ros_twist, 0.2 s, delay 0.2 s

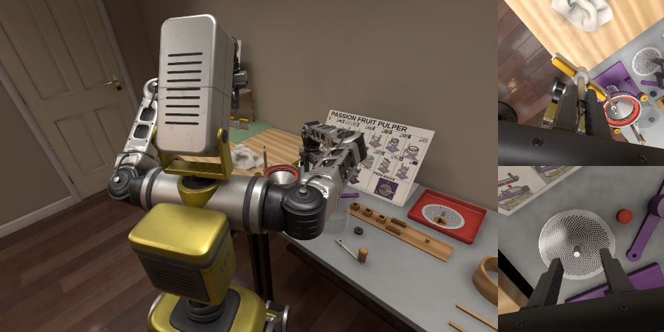R 585 -188 66, 0 -1 -100, -70 -71 1, 48. L 526 104 390, 0 -1 -100, 17 -99 1, 11. Base. Camera -339 -269 704, 78 31 -54, 31 -95 -10

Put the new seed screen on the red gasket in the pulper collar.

right_twist: {linear: {x: -0.001, y: 0.001, z: -0.002}, angular: {x: 0.00, y: 0.00, z: 0.00}}
right_gripper: {position: 0.048}
left_twist: {linear: {x: 0.000, y: 0.000, z: 0.000}, angular: {x: 0.00, y: 0.00, z: 0.00}}
left_gripper: {position: 0.000}
cmd_vel: {linear: {x: 0.000, y: 0.000}, angular: {z: 0.00}}
